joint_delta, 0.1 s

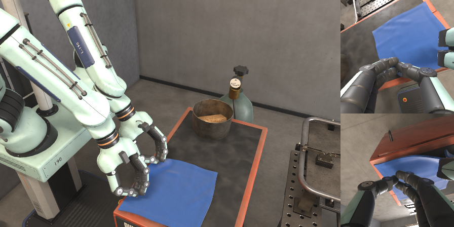R joints -22 18 -15 133 -69 22 -13, 528 -200 51, 38 1 -92, 30 94 13, 0, tips 0 -8 174, 15 5 176, -15 5 176. L joints -77 48 -41 119 -36 19 139, 528 -66 57, 52 4 -85, -26 -94 -21, 0, tips 0 7 173, 15 -5 175, -15 -11 177. Torso joints 530. Camera 827 -612 701, -34 73 -59, 91 42 0

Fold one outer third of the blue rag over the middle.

R448499435536349456652522t500481502i500519501m500519501 L501500499501500498500501t500493497i500503499m500510496
